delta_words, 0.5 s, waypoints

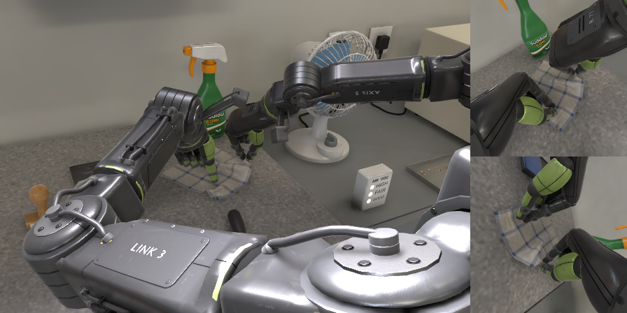R 45 493 811, 10 94 31, -96 1 27, 0, tips 13 40 125, 16 53 126, 6 45 64, -11 42 57, -22 42 52. L -22 494 738, 33 94 3, 25 -6 -97, 0, tips 14 -39 125, 17 -50 125, 7 -44 74, -9 -40 66, -22 -39 59. Camera 531, 2 52 85, 100 -4 0

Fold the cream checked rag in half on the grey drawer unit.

R right 0t503511496i501488496m500499499r500500500l500499499 L left 4 down 2 near 9 tipaway 1 ccw 7 open 21t500517500i498478500m500500500r500500500l500500499
